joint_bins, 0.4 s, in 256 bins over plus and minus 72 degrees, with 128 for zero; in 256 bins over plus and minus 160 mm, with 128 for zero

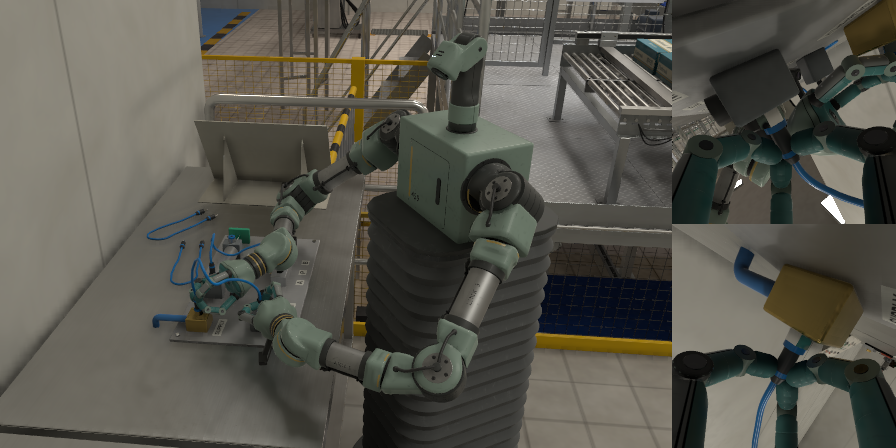R joints 43 37 -69 109 -6 -59 6, 626 -112 79, 94 26 -21, -26 97 3, 6, tips 0 -14 133, 3 8 132, -8 7 131. L joints 44 28 -59 89 133 -51 -146, 488 -57 76, 0 -98 -21, 100 1 -4, 7, tips 0 15 131, 3 -8 131, -9 -8 130. Torso joints 437. Base. Camera 840 1136 912, -37 -81 -46, -91 41 0

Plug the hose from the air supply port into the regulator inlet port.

128 128 128 128 128 128 128 38 128 105 144 157 146 153 101 143 151 128 128 128 128 128 128 128 22 128 145 139 143 116 145 112 117 143 128 128 128 128
